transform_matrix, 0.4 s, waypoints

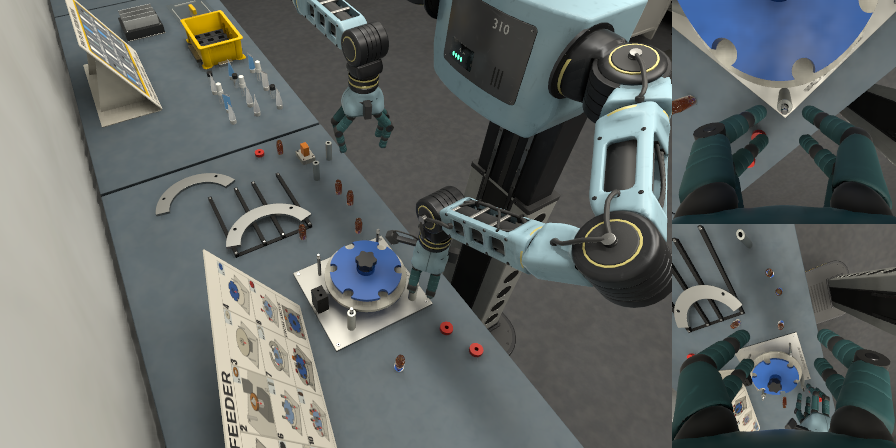R 281 -133 1102, 0 0 -100, -94 34 -1, 69, tips 18 -43 131, 19 43 131, -19 43 131, -19 -43 131. L 298 155 937, 0 -1 -100, -77 -64 0, 36, tips 18 26 131, 19 -26 131, -19 -26 131, -19 26 131. Base. Camera 714 544 1753, -31 -57 -76, -87 49 -2
right matrix: -0.340 -0.940 0.005 0.281 -0.940 0.340 -0.005 -0.133 0.003 -0.006 -1.000 1.102; gripper: 0.069; thumb: 0.018 -0.043 0.131; index: 0.019 0.043 0.131; middle: -0.019 0.043 0.131; ring: -0.019 -0.043 0.131
left matrix: 0.640 -0.768 0.001 0.298 -0.768 -0.640 -0.009 0.155 0.007 0.005 -1.000 0.937; gripper: 0.036; thumb: 0.018 0.026 0.131; index: 0.019 -0.026 0.131; middle: -0.019 -0.026 0.131; ring: -0.019 0.026 0.131
base: 0.000 0.000 0.000

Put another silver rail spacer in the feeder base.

right matrix: -0.340 -0.940 0.003 0.281 -0.940 0.340 -0.005 -0.133 0.003 -0.005 -1.000 1.102; gripper: 0.070; middle: -0.019 0.044 0.131; ring: -0.019 -0.044 0.131
left matrix: 0.639 -0.769 0.002 0.299 -0.769 -0.639 0.006 0.155 -0.003 -0.005 -1.000 0.974; index: 0.019 -0.025 0.131; ring: -0.019 0.026 0.130
